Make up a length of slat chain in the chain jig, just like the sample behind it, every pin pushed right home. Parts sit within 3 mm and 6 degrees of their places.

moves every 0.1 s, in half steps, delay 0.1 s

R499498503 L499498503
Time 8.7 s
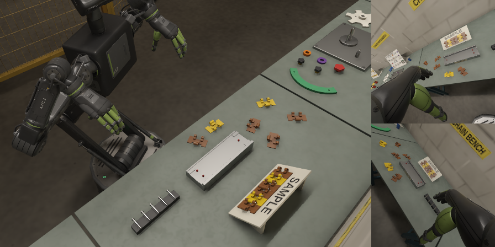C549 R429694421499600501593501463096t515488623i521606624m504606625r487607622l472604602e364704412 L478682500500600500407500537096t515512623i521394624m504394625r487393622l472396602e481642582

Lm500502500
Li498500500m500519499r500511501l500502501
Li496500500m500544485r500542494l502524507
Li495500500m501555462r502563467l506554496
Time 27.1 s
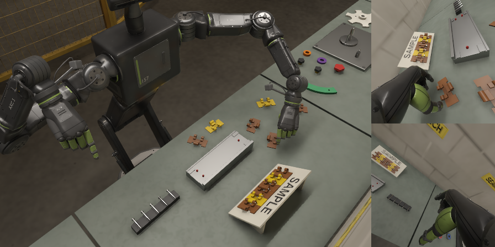C549 R427667377500600501570501429072t515488623i515606624m506544575r490540566l479539560e364678395 L590756454500600500531500595038t515489625i515417626m506456574r490459566l478461560e573680540

hold
L498498501
L498498501
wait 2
L498506501
L498516501
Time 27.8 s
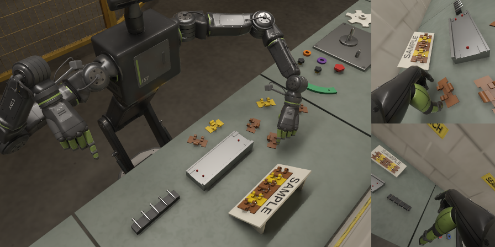C549 R427667377500600501570501429072t515488623i515606624m506544575r490540566l479539560e364678395 L590756454500600500531500595038t515489625i515417626m506456574r490459566l478461560e573680540

L499524503
L501528502
L501526502
L499520503t500494500i500504500
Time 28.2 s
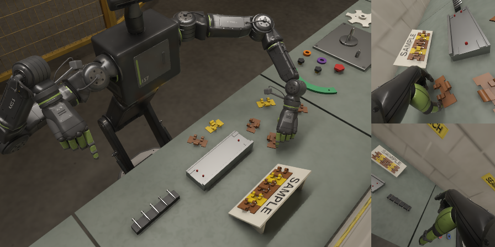C549 R427667377500600501570501429072t515488623i515606624m506544575r490540566l479539560e364678395 L590761454500600500531500595038t515489625i515417626m506456574r490459566l478461560e573682538

L499510503t500488500i500511500
L499506503t500488500i500511500
Li500499500
L500504504t501500499i501502499
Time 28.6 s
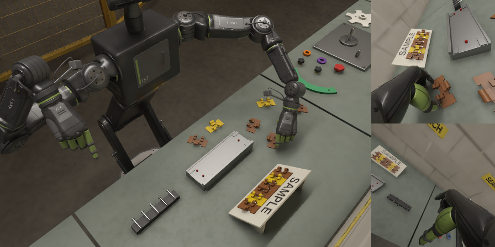C549 R427667378500600501570501429072t515488623i515606624m506544575r490540566l479539560e364678395 L590763454500600500531500595032t514485625i514419626m506456574r490459566l478461560e573684537

L500496504t501495499i501507499m500500498r500500498l501500498
L499482503t501491498i501514498m500500497r500500497
L499454503t501488498m500500497l501500497e500470513
L492430502497496499500t501487498i501513498m500500497r500500497l501500497
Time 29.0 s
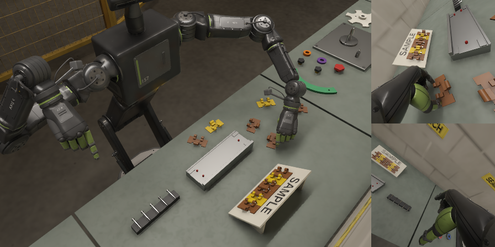C549 R428668377499600501570501429072t515488623i515606624m506544575r490540566l479539560e364678395 L590761454500600500531500595025t515481624i515426625m506456572r490459564l479461558e573683538

L473424500500482500500t500488498m500500497r500500497
L452436497500468500500i501511498m500500497r500500497l500500498
L446460495500462500500t500488498i501512498m500500497r500500497l500500498e494438521
L449484496500462500500t501488498m500500497l500500498
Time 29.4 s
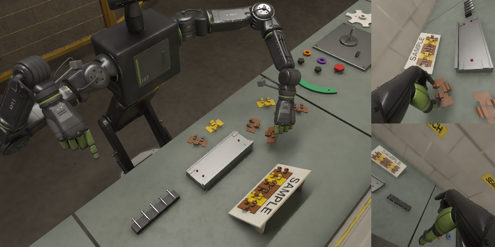C549 R427667378500600501570501429072t515488623i515606624m506544575r490540566l479539560e365679394 L583746453501600500515500599023t515480624i515427625m506456568r491460561l479461555e572673544

L449496496501464502500m500500497r500500497l500499498e497456493
L449498496501466502500e498478492
L451500495501466502500m500499497r499499498l500499498e501502497
L451500495500464500500e504524503
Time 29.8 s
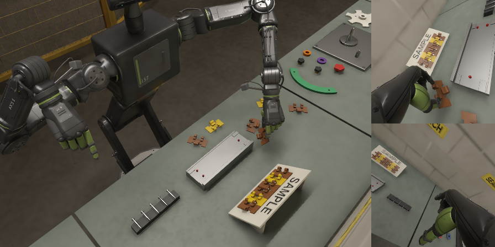C549 R427667377499600501570501429072t515488623i515606624m506544575r490540566l479539560e364678395 L572746452500600501489499599023t515480624i515427625m506456565r491460558l479460553e572663544

L442498495500458500500e505534497
L435498494500452500500r500499499l500499499
L429498492498448501500t501492499i501506499
L429498490497448499500t499507502i499493502m500501508r500501507l500502506
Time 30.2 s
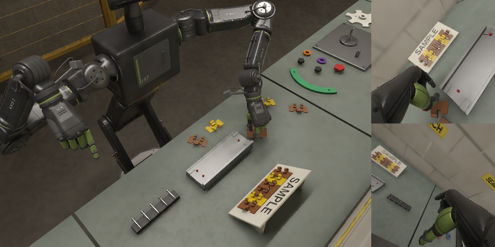C549 R427667378500600501570501429072t515488623i515606624m506544575r490540566l479539560e364678395 L559746451500600501458499591007t516468622i516438623m506455563r490459557l478459551e573669542

L436504491500454500500m500501512r500501510l501502508
L448510494500462500500r500501508l501502507
L466516499500476500500
L483520502500488500500l500500501
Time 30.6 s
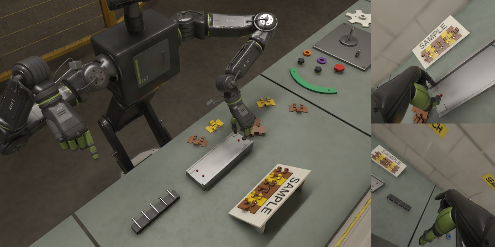C549 R427668377500600501570501429072t515488623i515606624m506544575r490540566l479539560e364678395 L547747449500600500432500573016t515475624i515431625m506457574r490460566l479461559e573675528

hold
L500504504
Le500492496
hold
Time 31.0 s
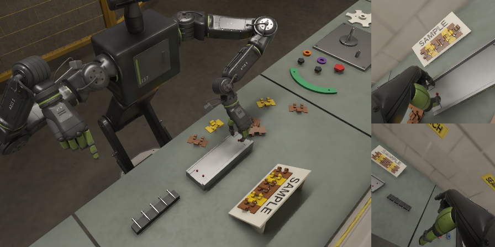C549 R427667377500600501570501429072t515488623i515606624m506544575r490540566l479539560e364678395 L546750449500600500430500571017t515476624i515431625m506456575r490460566l479461560e573677524

hold
hold
hold
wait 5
L496490506500498500500
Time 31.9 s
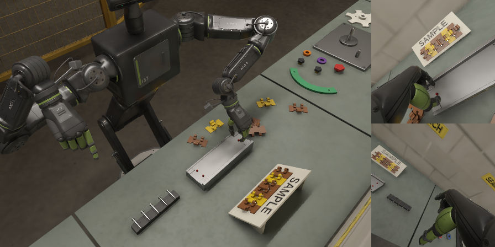C549 R427667377500600501570501429072t515488623i515606624m506544575r490540566l479539560e364678395 L546750449500600500430500571017t515476624i515431625m506456575r490460566l479461560e573676524

L486482509500494500500t500503500i500497500
L464478513500488500500
L439482521500480500500t500507500i499493500
L413490527500472500500
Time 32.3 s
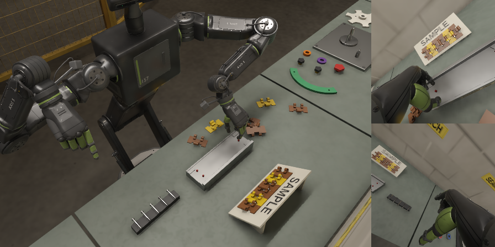C549 R427667377500600501570501429072t515488623i515606624m506544575r490540566l479539560e364678395 L540747451500600500425500566021t515478624i515428625m506456575r490460566l479461560e573676522

L396498533500466500500t500506500i500494500e472536391
L386502535500462500500t500506500i500494500e451528363
L391510533500464500500t500505500e431508353
L416528528500472500500t500505500i500496500e433500379
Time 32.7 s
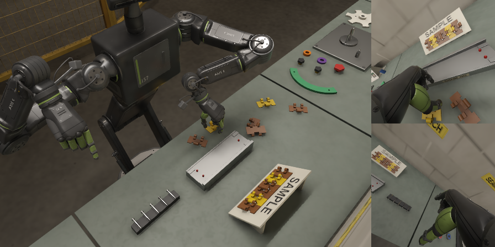C549 R427667377500600501570501429072t515488623i515606624m506544575r490540566l479539560e364678395 L518746457500600499411500546033t515486624i515420625m506456575r490460566l479461560e566682500

L446544522500482500500e445520424
L473542513503490501500e469528464
L491530509e485522487
L500514504
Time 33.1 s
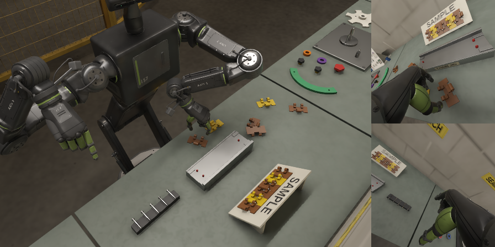C549 R427668377500600501570501429072t515488623i515606624m506544575r490540566l479539560e364678395 L508754461500600500406500535038t514490624i515417625m506456575r490460566l479461560e555685482

hold
hold
hold
hold
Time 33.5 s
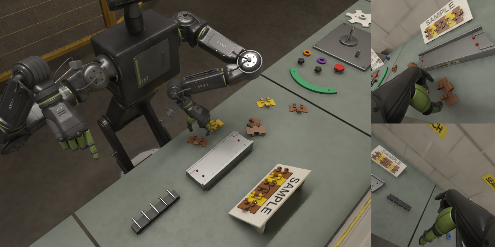C549 R427668377500600501570501429072t515488623i515606624m506544575r490540566l479539560e364678395 L508756461500600500406500535038t514490624i515417625m506456575r490460566l479461560e555686482

L499498503
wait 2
L501508502
L501518502
L502524504497500499500
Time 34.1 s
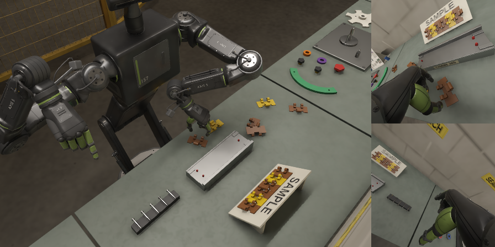C549 R427668377500600501570501429072t515488623i515606624m506544575r490540566l479539560e364678395 L508756461500600500406500535038t514490624i515417625m506456575r490460566l479461560e554687482

L502526504
L502526504
L499520503
L499510503
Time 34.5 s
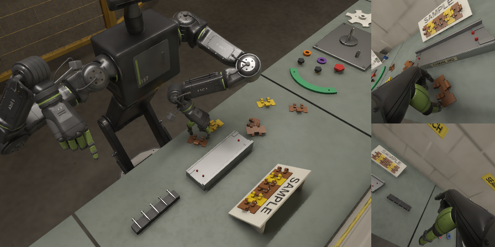C549 R427668377500600501570501429072t515488623i515606624m506544575r490540566l479539560e364678395 L508762461500600500406500535038t514490624i515417625m506456575r490460566l479461560e554690482

Lt501492500i500506500
L501506502t501486500i501513500
hold
Lt501496500i501505500
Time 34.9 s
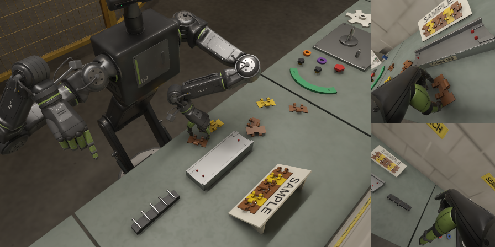C549 R427667378500600501570501429072t515488623i515606624m506544575r490540566l479539560e364678395 L508763461500600499406501535034t514487624i514420625m506456575r490460566l479461560e554691482

Lt501496500i501504500m500500499r500500499l500500499
Lt501491499i501508499m500500497r500500497l500500497
Lt501488498i501511498l501500497
Lm500500497r500500497
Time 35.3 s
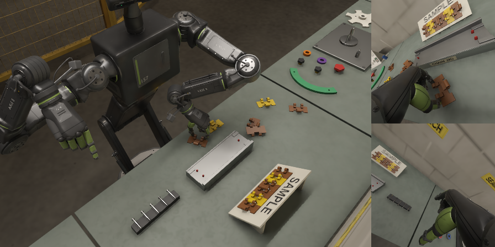C549 R427668378500600501570501429072t515488623i515606624m506544575r490540566l479539560e364678395 L508763461500600499406500535025t515482624i515428625m506456573r490460564l479461558e554691482

Lt501486498i501511498m500500497r500500497l501499498
Lm500500497l501500498
Lm500500497r500500497l500500498
Lt501485498i501512498m500500497l500500498
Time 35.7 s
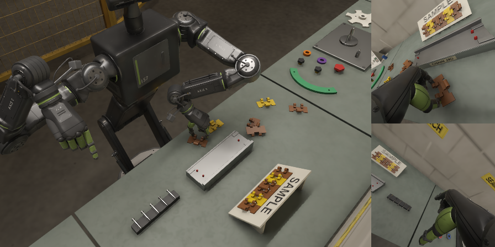C549 R427668378500600501570501429072t515488623i515606624m506544575r490540566l479539560e364678395 L508763461500600499406500535023t515480624i515429625m506456569r490460561l479461555e554691482

L502502504t501484497i501513497m500500497r500499497l500500498
L502496504t502483497i502514497m500500497l500499498
L502486504t501483497i502515497m500500497r500499498e499486494
L504470503
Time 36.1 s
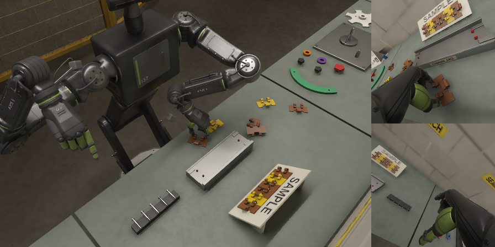C549 R427668377500600501570501429072t515488623i515606624m506544575r490540566l479539560e364678395 L508762461500600500406500535022t515479624i515429625m506456565r490459558l479460552e554691482

L507444501500502500500
L519426498500506500500t501485497m500499499r499499499l500499499
L556432486500518500500
L594454474500530500500e561410597
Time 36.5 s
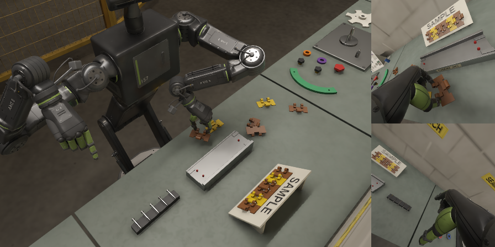C549 R427668377500600501570501429072t515488623i515606624m506544575r490540566l479539560e364678395 L511750460500600499408500538022t515478624i515429625m506456563r490459557l478459551e557683484

L616476468500538500500r500498499e560420624
L619490467500540500500e547446628
L608502470499536498500e528472604
L586510476499530498500e517488576
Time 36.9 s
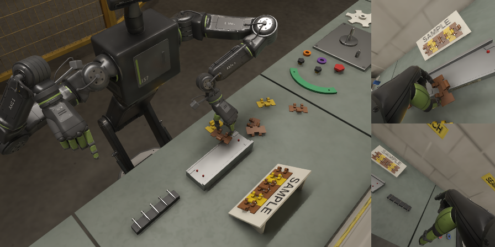C549 R427667378500600501570501429072t515488623i515606624m506544575r490540566l479539560e364678395 L536746452500600500421500562022t515478624i515428625m506455563r490457556l478459551e569667508

L555516485497518499500e508504543
L528518493498508501500e505508520
L509514500500504500500
hold
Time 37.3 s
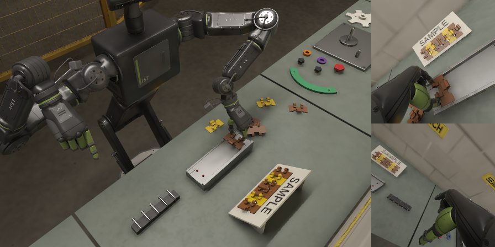C549 R427667377500600501570501429072t515488623i515606624m506544575r490540566l479539560e364678395 L546749449500600500429500571022t515478624i515428625m506455563r490457556l478459551e572666519

hold
hold
hold
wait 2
L498498501
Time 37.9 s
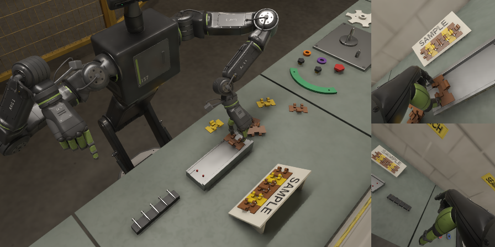C549 R427667377500600501570501429072t515488623i515606624m506544575r490540566l479539560e365679394 L546750449500600500430500571022t515478624i515428625m506455563r490457556l478459551e572666519

hold
hold
Lt500485497
hold
hold
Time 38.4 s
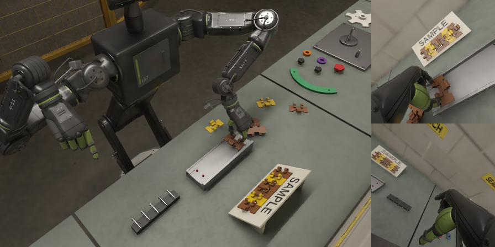C549 R427667377500600501570501429072t515488623i515606624m506544575r490540566l479539560e365679394 L546750449500600500430500571022t515478624i515428625m506455563r490457556l478459551e572666519

L500504504499498503500
L503510505
L506512504
L508510503
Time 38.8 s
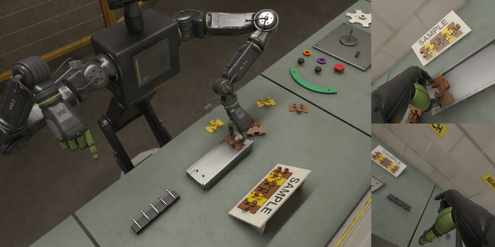C549 R427667377500600501570501429072t515488623i515606624m506544575r490540566l479539560e365679394 L546751449499600500429499570022t514478624i515429625m506455563r490457556l478459551e572667519

L509508505
L508508507
L508506507
L506506508t502483496e502514513
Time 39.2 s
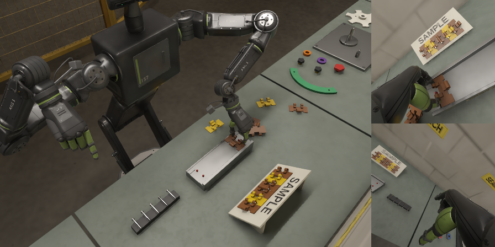C549 R427667377500600501570501429072t515488623i515606624m506544575r490540566l479539560e365679394 L547754449499600500429499570022t514479625i515429625m506455563r490457556l478459551e572669520

L506504508e503516516
L503502507e503518514
L502500504500502500500
hold
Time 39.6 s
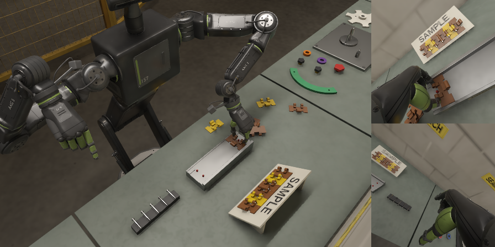C549 R427667377499600501570501428072t515488623i515606624m506544575r490540566l479539560e364678395 L548754450499600500429500570022t514479624i515429625m506455563r490457556l478459551e573672523

hold
hold
hold
Lt501491499i501507499
Lt501500500i500501500
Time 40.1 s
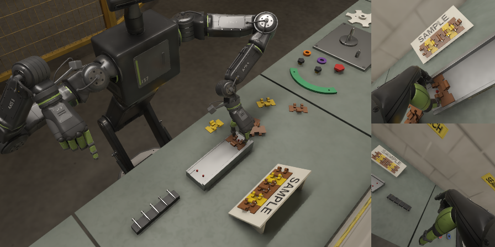C549 R427668377500600501570501429072t515488623i515606624m506544575r490540566l479539560e364678395 L548755451499600500430499571022t514479624i515429625m506455563r490457556l478459551e573672524

Lt500502500i500498500
Lt500504500i500496500
Lt500506500i500493500m500501503r500501502l500501501
Li500492500m500500506r500504503l501503503
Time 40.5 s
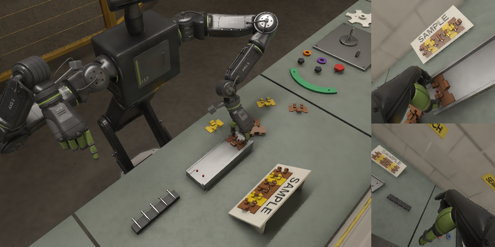C549 R427668377500600501570501429072t515488623i515606624m506544575r490540566l479539560e364678395 L548755451499600500430499571026t514482625i515427625m506455563r490457556l478459551e573672524

Lt501503500i500496500m500500506r500501505l501502505
Lt501500500m500500506r500501503l500501503
L501492502m500501505r500499505l500500502
L499480503t500499500m500501504l500500502
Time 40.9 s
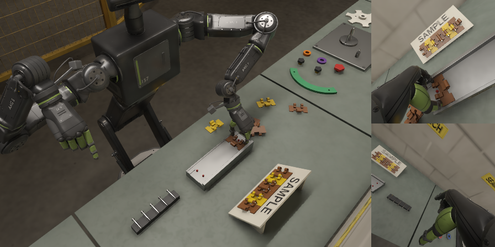C549 R427667377500600501570501429072t515488623i515606624m506544575r490540566l479539560e364678395 L548755451499600500430499571033t515487625i515421625m506456570r490459560l479461555e573672524

L495464509500510500500i500499500
L490450516500526500500r500500502l501500502
L483454524500544500500t500501500i500499500l501500502
L475474532500560500500e498494579
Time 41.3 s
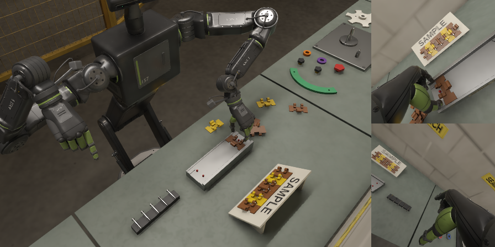C549 R427668377500600501570501429072t515488623i515606624m506544575r490540566l479539560e364678395 L547748452499600500436499577032t515486625i515421625m506457574r490459564l478461557e573668528

L472492538500570500500i500499500r500501501l500500501e495512585
L470500539500572500500t500501500l500500501e492512575
L470500539500574500500t500502500i500498500e489506565
L470500539500574500500e489502554
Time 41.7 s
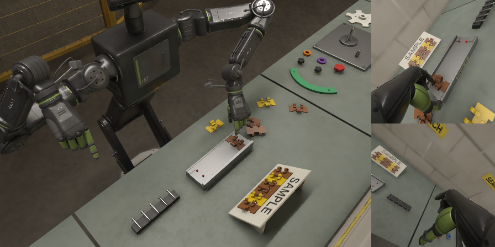C549 R427667378500600501570501429072t515488623i515606624m506544575r490540566l479539560e364678395 L541745459500600501480499598034t515487625i515420625m506457574r490460566l479461559e572668545

L471500536498570501500e491486536
L474498533498564501500
L477498531500560500500t500501500i500499500e496482506
L476502529500560500500e498510505
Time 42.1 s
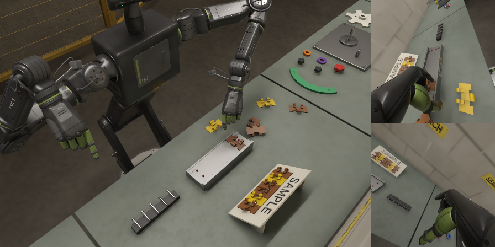C549 R427667378500600501570501429072t515488623i515606624m506544575r490540566l479539560e364678395 L535745467500600500531500595036t515488625i515418625m506457574r490460566l479461560e570666553

L475504530500562500500t500501500i500499500e501530511
L476526529500556500500e504536500
L481552525498544501500e506532481
L489556514500526500500e507526474
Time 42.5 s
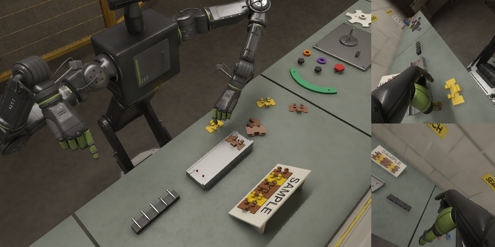C549 R427667377500600501570501429072t515488623i515606624m506544575r490540566l479539560e365678395 L530747473500600500568500573037t515489625i515417625m506457574r490460566l479461560e570670554

L496540506500510500500
L499520503
L499506503
L499500503500500500500
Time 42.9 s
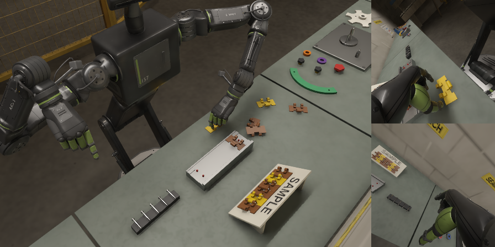C549 R427668377500600501570501429072t515488623i515606624m506544575r490540566l479539560e365678394 L529757474500600500576500565037t515489625i515417625m506457574r490460566l479461560e571674550

hold
hold
L494510501
L490520498e501520488
L493526499e501522488
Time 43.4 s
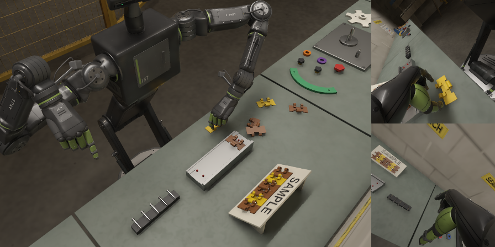C549 R427667377500600501570501429072t515488623i515606624m506544575r490540566l479539560e365678394 L528758474500600500576500565037t515489625i515417625m506457574r490460566l479461560e571675550

L498524501500502500500t500495500i500506500e502516495
L501512502t500489500i500512500e500510496
Lt500489500i500512500
Lt500498500i500502500
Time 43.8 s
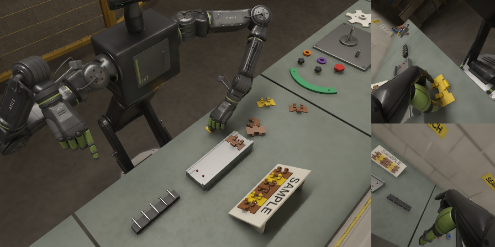C549 R427667377500600501570501429072t515488623i515606624m506544575r490540566l479539560e365678395 L528763474500600500577500564031t515486625i515423625m506457574r490460566l479461560e572679548

L499500503t501492499i501507499m500500499r500500499l500500499
Lt501487497i501513497m500500497r500500497l501500497
Lt501484497i501515497
L499496503t501484496i502516496m500500497r500500497l501499497
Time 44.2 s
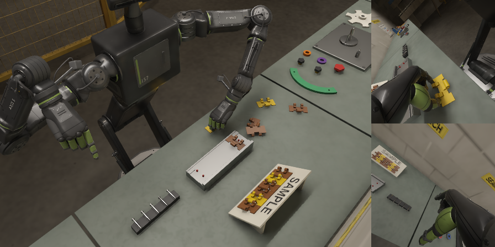C549 R427667377500600501570501429072t515488623i515606624m506544575r490540566l479539560e364678395 L528763474500600500577500564022t515480624i515429625m506457572r490460564l479461558e572679548

L499490503t501484497m500500497r500500497l501499497
L501480502m500500497
L501470502m500500497r500500497l500500498
L500446500500496500500
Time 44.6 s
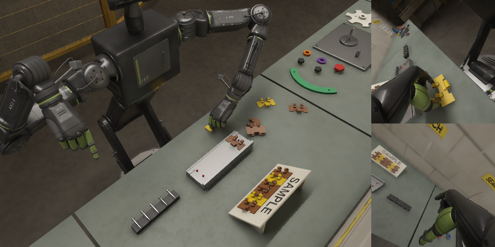C549 R427667377500600501570501429072t515488623i515606624m506544575r490540566l479539560e364678395 L528760474500600500577500564021t515479624i516429625m507457568r490460561l479460554e571678549

L500426496500490500500m500500497r500499497l500500498
L506434486500474500500
L511454472500456500500e498474505
L513474467500446500500m500499498r499499498l500499499
